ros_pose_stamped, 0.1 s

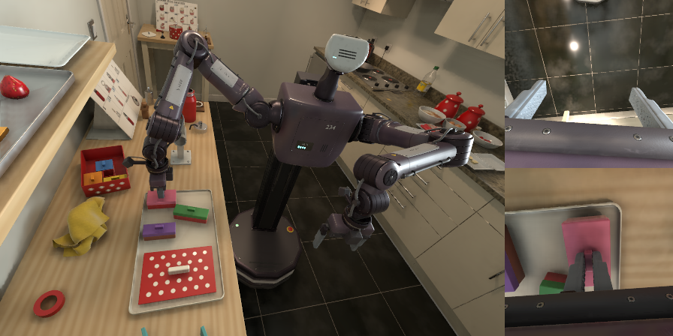R 277 -540 58, 0 0 -100, -98 -20 0, 9. L 487 27 144, 0 0 -100, 0 100 0, 110. Base. Camera 855 -338 739, -74 13 -66, 2 99 17
right_pose: {position: {x: 0.2770, y: -0.5400, z: 0.0579}, orientation: {x: 0.774, y: -0.634, z: -0.001, w: 0.000}}
right_gripper: {position: 0.0093}
left_pose: {position: {x: 0.4875, y: 0.0267, z: 0.1436}, orientation: {x: 0.000, y: -1.000, z: -0.001, w: 0.001}}
left_gripper: {position: 0.1100}
base: {forward: 0.0000, left: 0.0000, turn_left: 0.000}

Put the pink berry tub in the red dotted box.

right_pose: {position: {x: 0.2774, y: -0.5405, z: 0.0628}, orientation: {x: 0.774, y: -0.634, z: -0.001, w: 0.000}}
right_gripper: {position: 0.0001}
left_pose: {position: {x: 0.4876, y: 0.0268, z: 0.1435}, orientation: {x: 0.000, y: -1.000, z: -0.001, w: 0.000}}
base: {forward: -0.0001, left: 0.0000, turn_left: 0.000}
